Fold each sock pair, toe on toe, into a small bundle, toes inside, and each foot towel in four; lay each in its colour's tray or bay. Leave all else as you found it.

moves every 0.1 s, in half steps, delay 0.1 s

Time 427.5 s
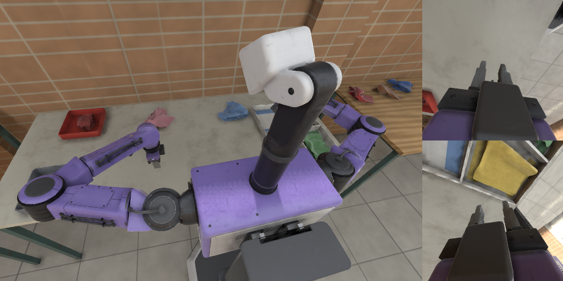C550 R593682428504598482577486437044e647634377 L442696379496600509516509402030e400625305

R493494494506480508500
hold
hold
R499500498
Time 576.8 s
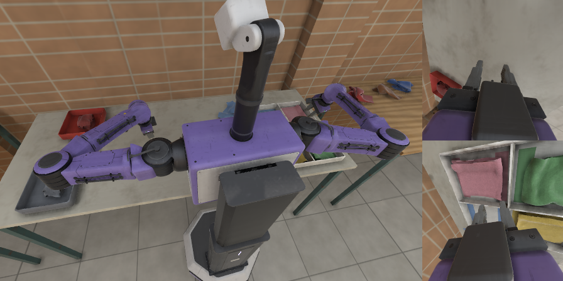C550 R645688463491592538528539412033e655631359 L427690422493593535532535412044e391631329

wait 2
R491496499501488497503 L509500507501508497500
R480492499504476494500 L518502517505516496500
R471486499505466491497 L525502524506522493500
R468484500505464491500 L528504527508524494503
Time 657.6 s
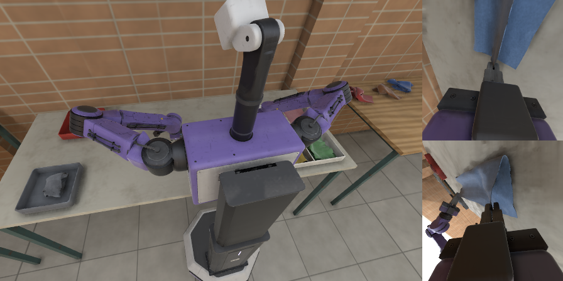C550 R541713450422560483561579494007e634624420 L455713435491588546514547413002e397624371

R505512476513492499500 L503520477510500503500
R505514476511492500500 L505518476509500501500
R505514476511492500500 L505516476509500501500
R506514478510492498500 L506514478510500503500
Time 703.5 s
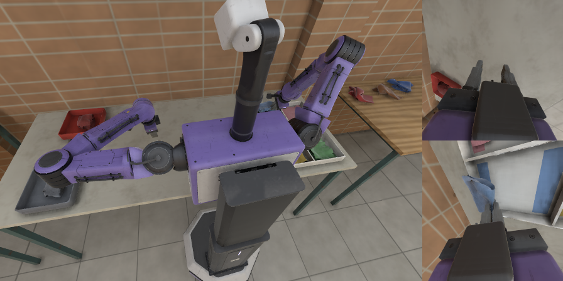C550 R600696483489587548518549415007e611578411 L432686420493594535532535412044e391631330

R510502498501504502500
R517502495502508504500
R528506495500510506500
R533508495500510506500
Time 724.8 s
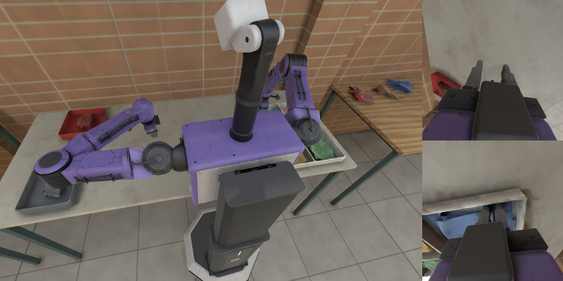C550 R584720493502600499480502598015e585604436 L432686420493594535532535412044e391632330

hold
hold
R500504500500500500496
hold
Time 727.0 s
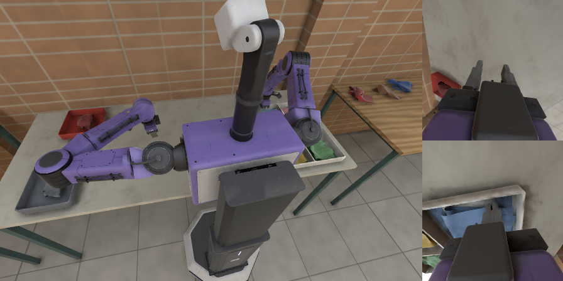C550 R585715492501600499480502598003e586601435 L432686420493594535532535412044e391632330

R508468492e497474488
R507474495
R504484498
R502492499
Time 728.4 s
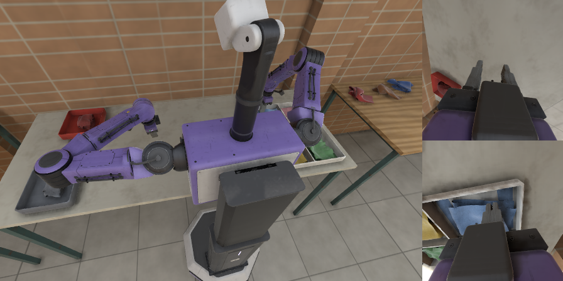C550 R586709491501600498480502598003e597597432 L432686420493594535532535412044e391631330

Re570532491
Re567536490
R500500500e568542487
Re566550488
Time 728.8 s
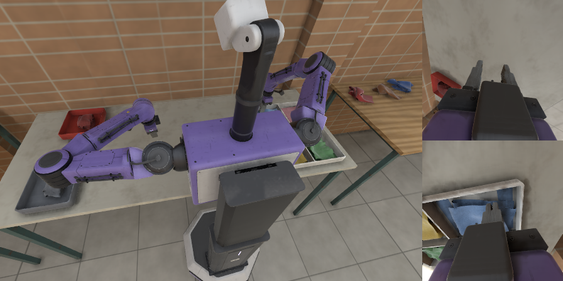C550 R586709491501600498480502598003e609602430 L432686420493594535532535412044e391632330

Re562554488
Re557556485
Re550560486
Re546564485
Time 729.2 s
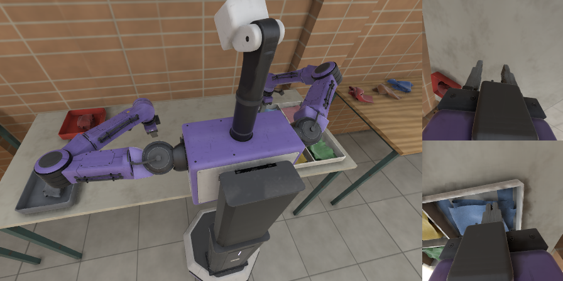C550 R586709491501600498480502598003e620611428 L432686420493594535532535412044e391631330

R504490498501500502500
R505472496500500504500e534520477
R504454490499500507500
R503442486499500509500
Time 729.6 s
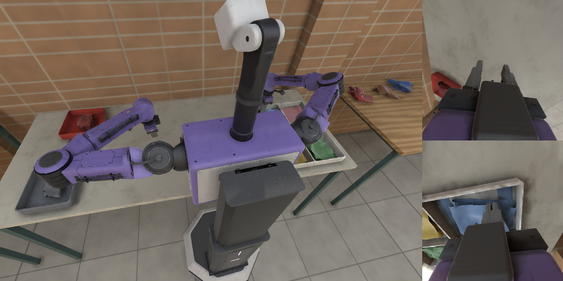C550 R587707490499600498480501598003e628618424 L432686420493594535532535412044e391631330

R504432483497500510500
R507426480497500510500
R509420481497498508500
R508416482497498508500
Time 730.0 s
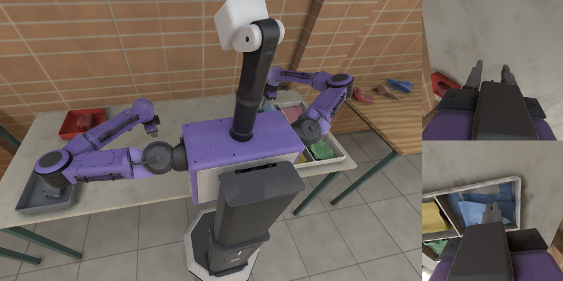C550 R587696488494600498480501598003e633616420 L432686420493594535532535412044e391631330

R504414483497500510500
R502414484497500510500
R503414486496500512500
R501410487495500515500e515494479
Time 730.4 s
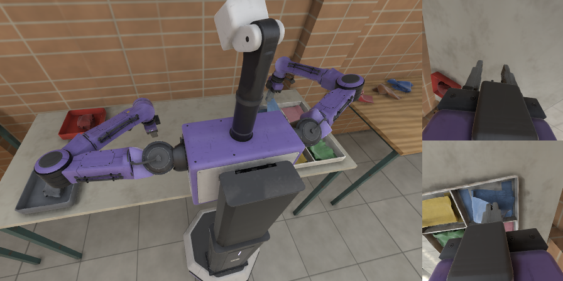C550 R588682485489599497480500598003e637613414 L432686420493594535532535412044e391631330

R498406486495502519500
R496402484495502519500
R489398483494502522500
R482394483496502521500
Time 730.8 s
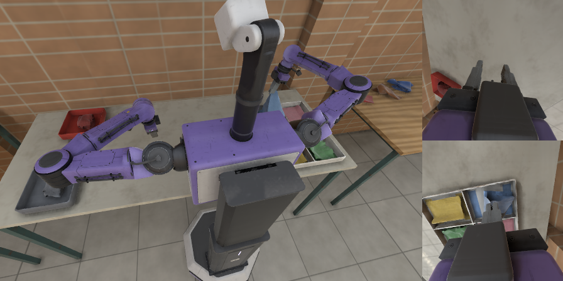C550 R589665483479598496480500598003e640612410 L432686420493594535532535412044e391632330

R476394484496504521500
R472396484495504519500
R469404482493502520500
R469410482496502521500
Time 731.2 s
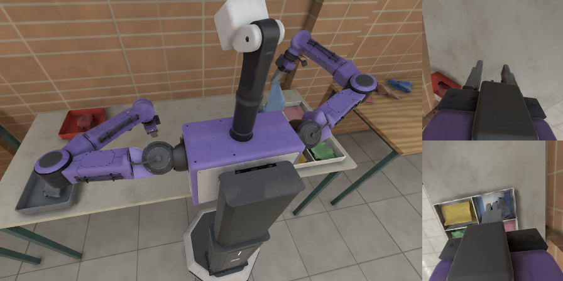C550 R584645479466594494483500598003e640607407 L432686420493594535532535412044e391632330

R468422481496502521500
R469430482496502521500
R466440481495502519500e499496498
R459448480496504517500
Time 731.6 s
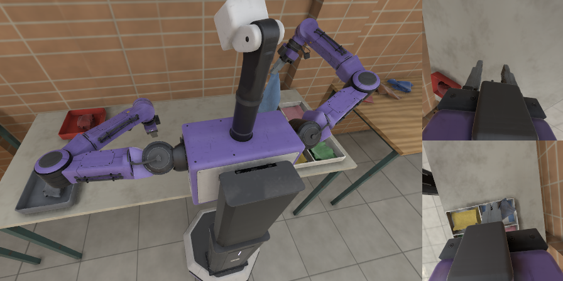C550 R579631476454588492484501599003e640605406 L432686420493594535532535412044e391632330

R450454479498504516500
R441456477499504513500
R430454477499504513500
R422454474499504513500
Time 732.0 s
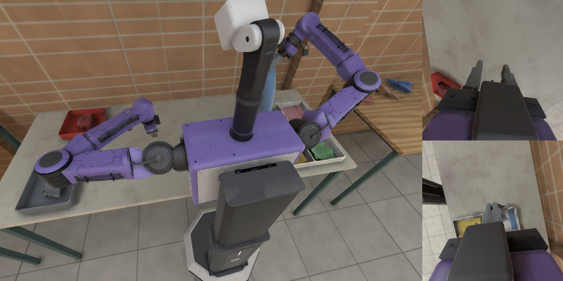C550 R570623472446584492486501599003e639603406 L432686420493594535532535412044e391631330

R417458471499506513500
R413460467499506513500
R409462464499504513500
R407460463499504513500e484484509
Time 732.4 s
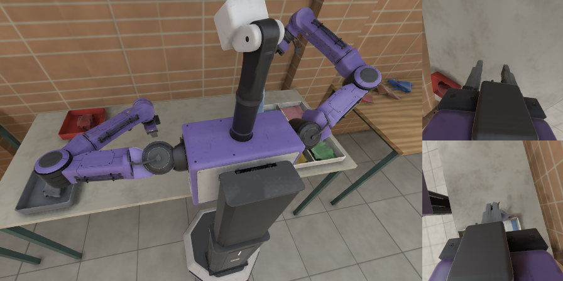C550 R558616468441580493489501599003e637601407 L432686420493594535532535412044e391631330

R408462466499504513500e482488514
R410466470499504513500
R416470474500504515500
R422472474500506515500
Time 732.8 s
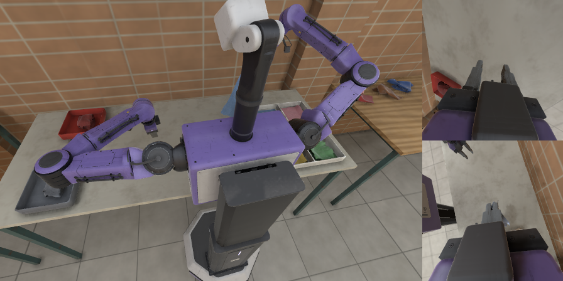C550 R540609461434575494491500600003e633597409 L432686420493594535532535412044e391632330

R431476474500506515500
R441480477499504513500
R456486483499504513500
R469490489499504513500
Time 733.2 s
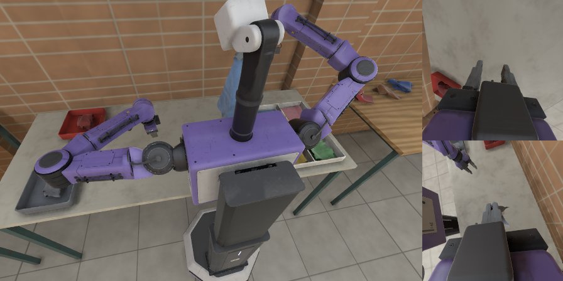C550 R529605457429570496494500600003e631595410 L432686420493594535532535412044e391632330

R482494494498504512500
hold
hold
hold
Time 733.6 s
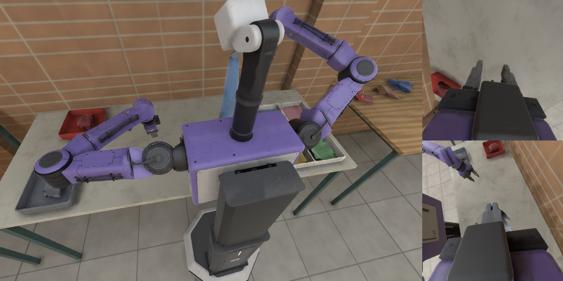C550 R525604456424565496496501600002e631595410 L432686420493594535532535412044e391632330

hold
hold
hold
hold
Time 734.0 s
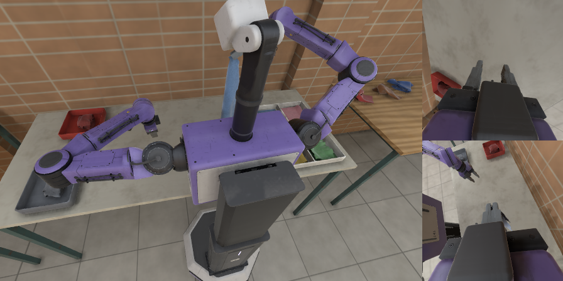C550 R525604456424565496496501600002e631595410 L432686420493594535532535412044e391632330

hold
hold
hold
hold
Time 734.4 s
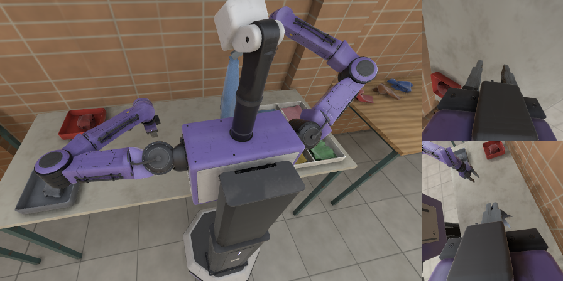C550 R525604456424565496496501600002e631595410 L432686420493594535532535412044e391632330

hold
hold
hold
hold
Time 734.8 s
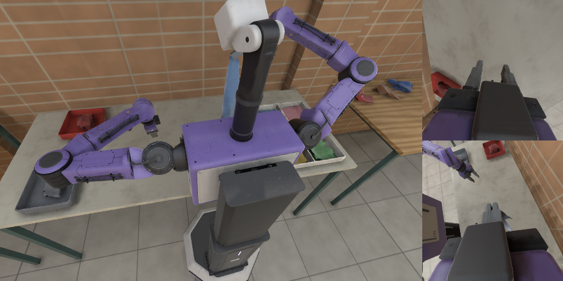C550 R525604456424565496496501600002e631595410 L432686420493594535532535412044e391632330

hold
hold
hold
hold
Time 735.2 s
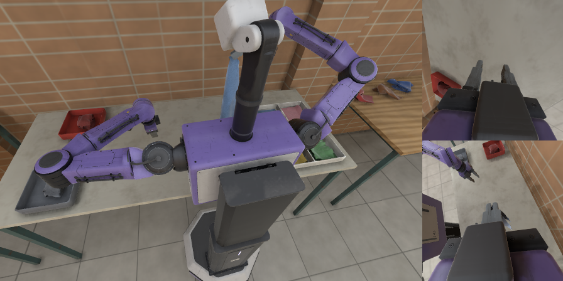C550 R525604456424565496496501600002e631595410 L432686420493594535532535412044e391632330

hold
hold
hold
hold
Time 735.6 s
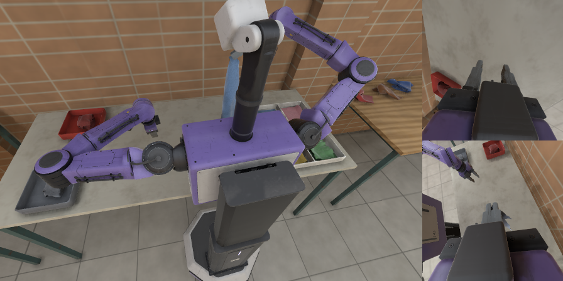C550 R525604456424565496496501600002e631595410 L432686420493594535532535412044e391632330

hold
hold
hold
hold
